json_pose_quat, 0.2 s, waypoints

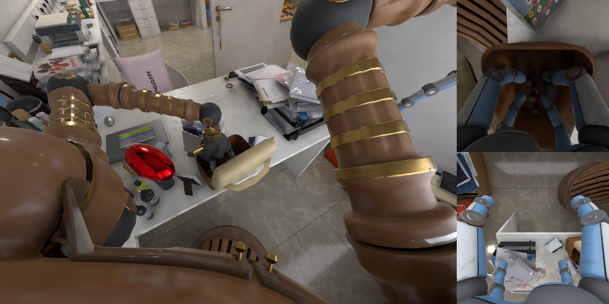R 551 -432 475, 0 0 -100, 0 100 0, 195, tips 0 -110 179, 109 0 179, 0 109 179, -109 0 179. L 452 175 106, -8 -8 -99, -10 99 -7, 58, tips 0 41 179, 34 0 177, 0 -37 177, -41 -2 179. Camera 105 22 745, 54 16 -82, 28 -96 0
{"right": {"position": [0.551, -0.432, 0.475], "rotation": [0.001, 0.000, -1.000, 0.001], "gripper": 0.195, "thumb": [0.000, -0.110, 0.179], "index": [0.109, 0.000, 0.179], "middle": [0.000, 0.109, 0.179], "ring": [-0.109, 0.000, 0.179]}, "left": {"position": [0.452, 0.175, 0.106], "rotation": [0.040, 0.051, -0.997, 0.039], "gripper": 0.058, "thumb": [0.000, 0.041, 0.179], "index": [0.034, 0.000, 0.177], "middle": [0.000, -0.037, 0.177], "ring": [-0.041, -0.002, 0.179]}}

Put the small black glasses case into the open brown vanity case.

{"right": {"rotation": [0.001, 0.000, -1.000, 0.000]}, "left": {"position": [0.453, 0.175, 0.103], "rotation": [0.039, 0.051, -0.997, 0.039], "gripper": 0.057, "index": [0.035, 0.000, 0.177], "middle": [0.000, -0.038, 0.178]}}
